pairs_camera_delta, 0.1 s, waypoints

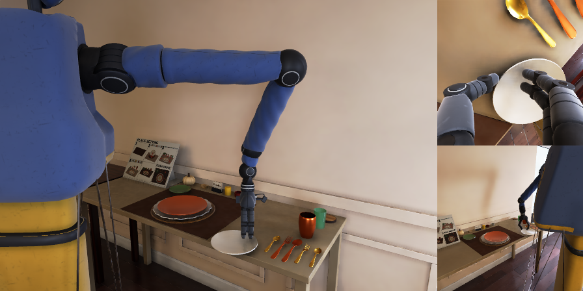R 123 372 1334, -1 100 3, -7 3 -100, 45, tips 0 -34 176, 15 33 178, -15 33 178. Base. Camera 676, 0 -98 -21

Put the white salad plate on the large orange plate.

position x=+0 y=-6 z=-1 grip=+1 thumb thumb_x=+0 thumb_y=+1 thumb_z=+1 index index_x=+0 index_y=+0 index_z=+0 middle middle_x=+0 middle_y=+0 middle_z=+0 | base forward=+0 left=+0 turn_left=+0.0
